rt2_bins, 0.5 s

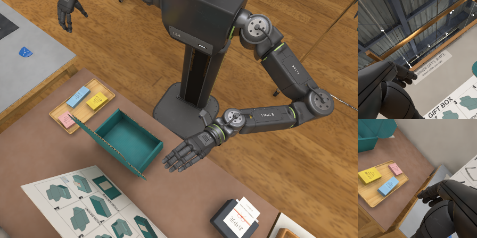R 287 -427 248, 0 0 -100, 100 0 0, 81, tips 13 -10 103, 18 89 104, 3 89 105, -11 90 102, -24 88 86. L 584 191 308, 80 -33 -50, -46 19 -87, 81, tips 13 10 103, 18 -89 104, 3 -90 105, -10 -90 102, -24 -88 86. Base. Camera 709 240 861, -39 -16 -91, -50 87 6

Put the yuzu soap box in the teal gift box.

0 146 145 110 146 123 156 0 128 128 128 128 128 128 128 128 128 128 128 128 128 128 128 128 128 128 128 128 128 0 128 128 128 128 128 128 128 128 128 128 128 128 128 128 128 128 128 128
